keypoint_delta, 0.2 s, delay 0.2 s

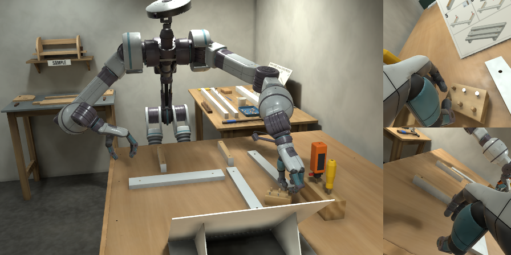R -326 622 1530, 14 99 2, 98 -14 16, 50, tips 22 22 153, 30 93 155, 6 93 154. L 337 650 1206, 0 100 0, -41 -1 91, 8, tips 24 -38 133, 26 -78 135, 8 -55 93. Base. Camera 1496, -1 31 95, 100 3 0

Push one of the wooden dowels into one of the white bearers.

R500500500504499501495501499t500500500i500499500m500500500 L499510500501501500501501500t500500500i500500500m500500500 B500500500
